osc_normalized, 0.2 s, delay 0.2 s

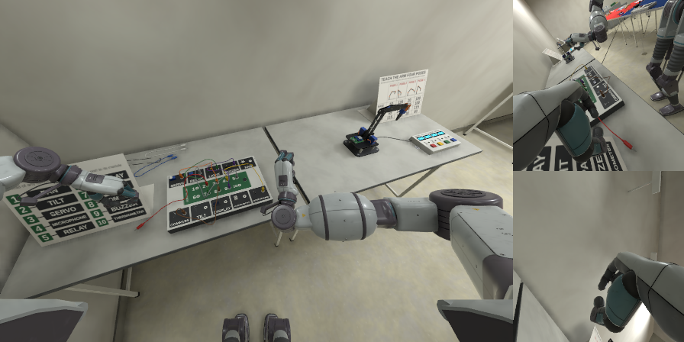R 614 -143 212, 83 -45 -33, 48 28 83, 6, tips 24 39 133, 26 77 135, 9 54 93. L 445 495 160, -4 -1 -100, -24 97 0, 10, tips 24 -37 133, 26 -79 135, 9 -54 93. Base. Head 0 51. Camera 134 0 740, 63 0 -78, 0 -100 0

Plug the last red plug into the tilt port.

[0.000, 0.000, 0.000, 0.000, 0.000, 0.000, 0.89, 0.000, 0.000, 0.000, 0.000, 0.000, 0.000, 0.000, 0.000, 0.000, -0.024, 0.025, -0.210, 0.000, -0.025, -0.189, 0.84, 0.000, 0.000, 0.000, 0.000, 0.000, 0.000, 0.000, 0.000, 0.000, 0.000, 0.000, 0.000, 0.000, 0.000]
